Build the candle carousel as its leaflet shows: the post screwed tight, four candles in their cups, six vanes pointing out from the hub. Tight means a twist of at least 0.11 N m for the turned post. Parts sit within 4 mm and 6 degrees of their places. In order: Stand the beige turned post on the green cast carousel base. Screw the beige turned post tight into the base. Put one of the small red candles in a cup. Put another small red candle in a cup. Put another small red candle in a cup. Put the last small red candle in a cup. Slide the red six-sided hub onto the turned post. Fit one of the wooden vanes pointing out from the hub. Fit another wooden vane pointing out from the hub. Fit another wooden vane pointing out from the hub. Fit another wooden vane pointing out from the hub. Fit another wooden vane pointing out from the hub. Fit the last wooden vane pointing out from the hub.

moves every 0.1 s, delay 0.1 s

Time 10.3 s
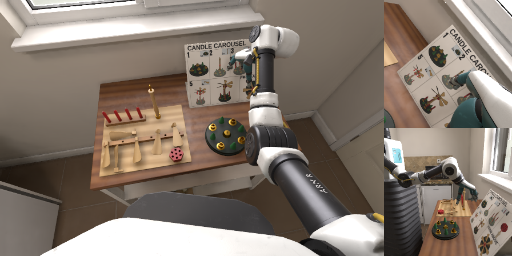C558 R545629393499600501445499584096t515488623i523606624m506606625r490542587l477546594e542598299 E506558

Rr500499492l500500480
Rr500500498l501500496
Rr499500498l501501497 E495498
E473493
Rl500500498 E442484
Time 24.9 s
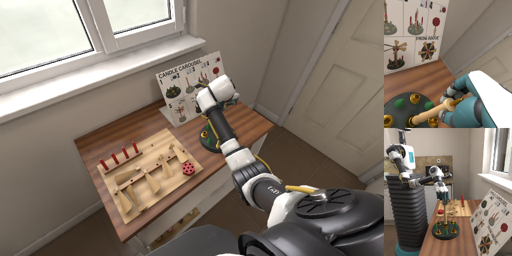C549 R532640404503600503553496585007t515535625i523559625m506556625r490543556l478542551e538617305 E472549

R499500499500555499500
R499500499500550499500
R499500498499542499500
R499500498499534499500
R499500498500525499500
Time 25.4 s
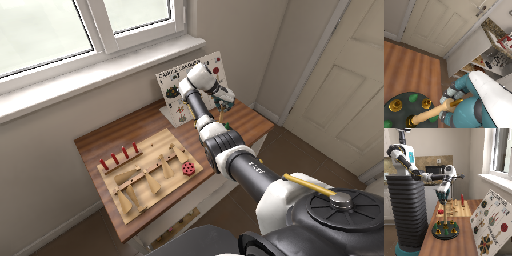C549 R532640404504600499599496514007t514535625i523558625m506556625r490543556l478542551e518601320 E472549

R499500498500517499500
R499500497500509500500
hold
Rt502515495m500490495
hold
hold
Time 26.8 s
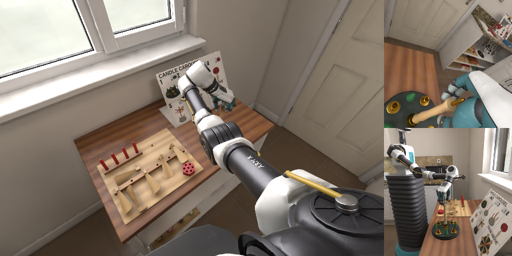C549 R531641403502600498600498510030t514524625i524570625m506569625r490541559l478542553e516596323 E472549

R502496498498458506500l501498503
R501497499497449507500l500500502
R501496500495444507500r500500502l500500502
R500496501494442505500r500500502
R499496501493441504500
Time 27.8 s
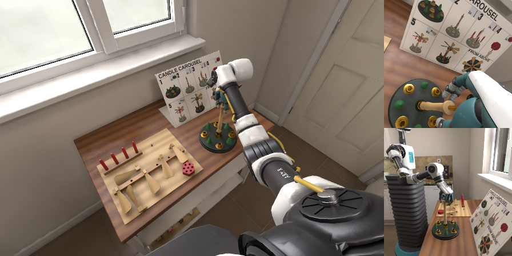C549 R532639404511597477462526589035t515522625i524572625m506572625r490540566l479539559e545606316 E472549

R498496498494447495500
R497496497495445494500
R497496496497444493500
R497496495498443492500
R499496495500442492500
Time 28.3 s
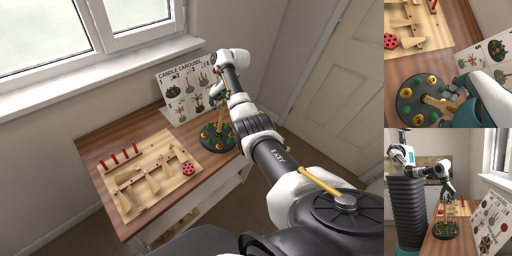C549 R532638404538592494409539517035t515522625i524572625m506572625r490540566l479539559e537592327 E472549

R499496495501442494500
R501497495501441495500
R502498495501442497500
R503499495501443499500
R502499496500448500500
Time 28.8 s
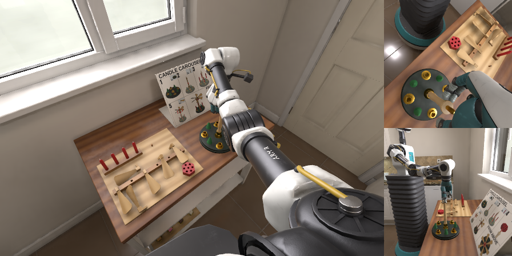C549 R532638404530588536443547432035t515522625i524571625m506572625r490540566l479539559e530590329 E472549

R502498498500456500500
R501498498500468500500
R500498498500478500500
R500498498500489500500
hold
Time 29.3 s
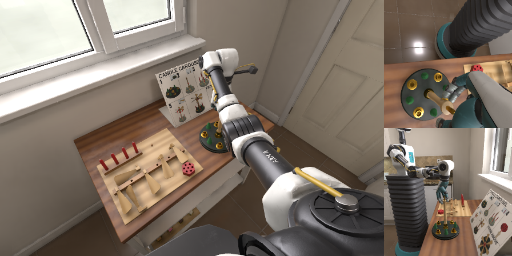C549 R532638405503588547493547412035t515522625i524571625m506572625r490540566l479539559e530593327 E472549

hold
Rt500504500i500498500m500498500
Rt500506500i500495500m500496500
Rt500506500m500496500
Rt500506500i500495500m500496500
Rt500505500i500495500m500496500
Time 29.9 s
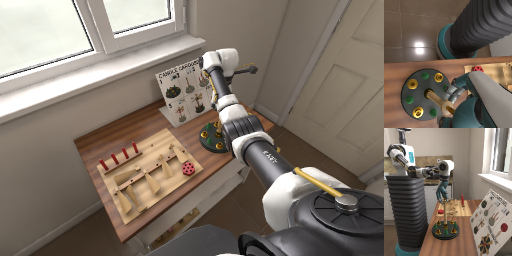C549 R532638405503588547494547412025t515528625i524567625m506568625r490540566l479539559e530593327 E472549

Rt500505500i500495500m500496500
Rt500503500i500499500m500496500
Rt500500499m500498500
R499499499t501506498i499497499r500500499
R499499499500501500500t501510497i499494498m500497498r500500497l500501498
R499498499500508500500l501500497
R499498498500517500500i499495499r500500497l501500497
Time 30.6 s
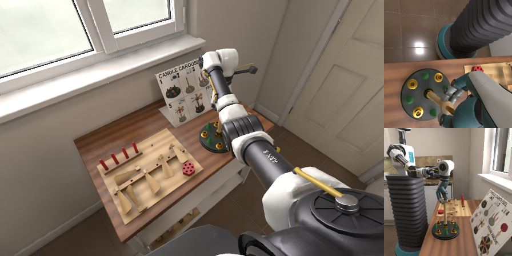C549 R532638405503589546493547412018t515531624i524564625m506565625r490540565l479539559e530593327 E472549

R498498498500529499500r500500497l501501498
R497498499500539499500m500496499l501500498
R496498500500549500500r500500497l500500498
R497498500501554500500
R498497501501557500500t503509498r500501497l500500498
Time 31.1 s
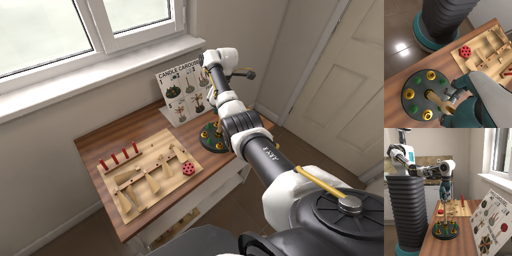C549 R532638405528589537447546429018t514531624i524564626m506564625r490540561l479539555e529590329 E472549

R498498501501558500500
R499498501501559500500
R499498501501559500500t502508498r500501498l500501499
R500498502500558500500
R501498501500558500500
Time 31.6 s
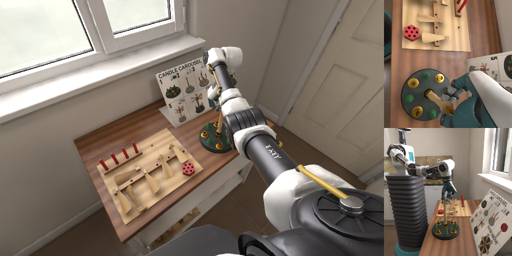C549 R532638404546588494412547510018t514531624i524564626m506564625r490541558l479540553e531589329 E472549

R501498501500558499500t502509498r500501499l500501499
R501498500501558499500
R502498500501558499500
R502498499500558500500
R502498499500559500500t503510497i499495498r499501499l500501500
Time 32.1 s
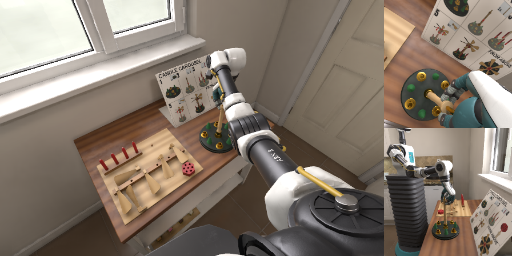C549 R532638404519588457464547581018t514531625i524564626m506564625r490542556l478541551e534593327 E472549

R502498498500558500500
R502498498500558500500t503511497i499494498m500496498
R502497497500557500500t503512497m500495498
R502497497499558499500
R501498496499559500500
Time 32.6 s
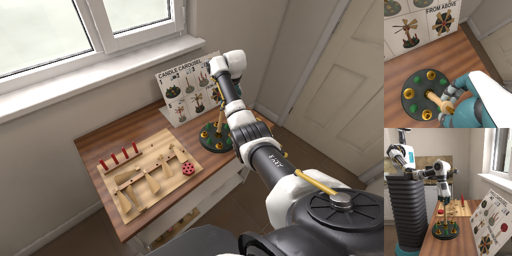C549 R531638404472588463552547572017t514532624i524563625m506564625r489543556l478542551e536597324 E472549

R500497496500558500500
R500497496500559500500
R500497496499558500500
R499498496499558500500
R499498496500552500500
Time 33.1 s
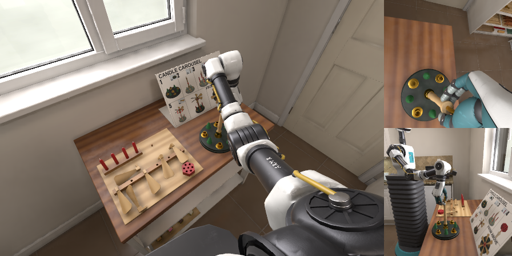C549 R531638404454589506588546490017t514532624i524563625m506565625r489543556l478542551e533598324 E472549

R498497496500545501500
R498497497500535501500
R498498498500525500500
R499498498500513500500
hold
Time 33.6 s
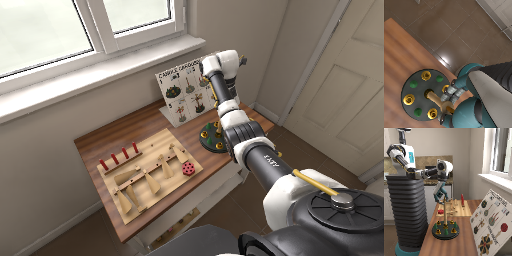C549 R531638404470589535559546434017t514532624i524563625m506564625r489543556l478542551e531597325 E472549

Rt503510498i499495499
Rt503508498i499496499m500496499
hold
Rt501504499i500498499m500498499
R500497499t499500500i500499500m500500499
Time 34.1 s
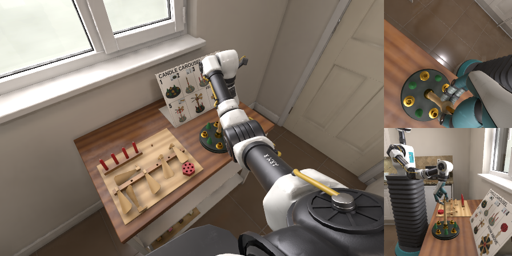C549 R531638404471589536556546431017t515532625i524564625m506564625r489543556l478542551e531596325 E472549

Rt500498500i500502500m500502500
Rt500496500i500504500m500504500
R499497499500496500500t501491500i500508500m500509501r500499502l500499501
R499499499500488500500i500506500r501497503l501498505
R500500499500476500500m500502500r500499505l501499503
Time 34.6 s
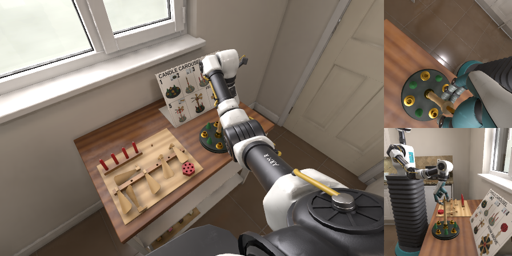C549 R531638405469589535559546434031t515525625i524570625m506571625r490542557l478542552e531596325 E472549

R501499499500465500500t500499500r500499503l501498505
R501498500500456500500r500501505l500500503
R500498501500448500500r500499505
R499498502500443500500l500500502
R499498502500441500500r500500502
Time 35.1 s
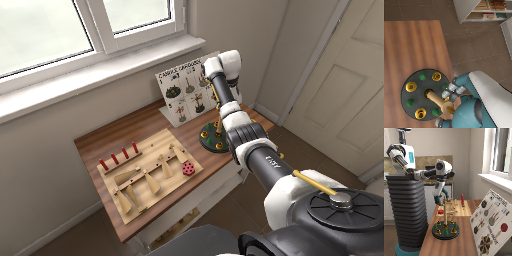C549 R531638404454589504588547491034t515522625i524572625m506571625r490541564l478540557e533598324 E472549

R499498501501441500500r500500501
R498498501501441500500r500500501l501500501
R497498500500440500500
R497498500500441500500l501499501
R496498500500440500500
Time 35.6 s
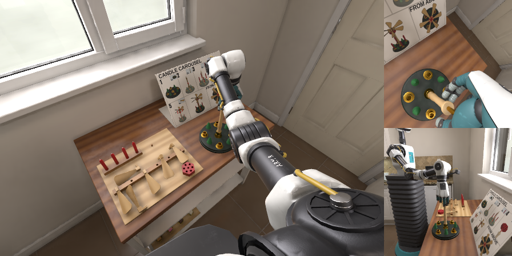C549 R531638404474588461550547573034t515522625i524572625m506571625r490540566l479540559e535597324 E472549

R496498499501441500500
R496498498501441500500
R497497497500441500500
R497498496500442500500
R497498496500441501500
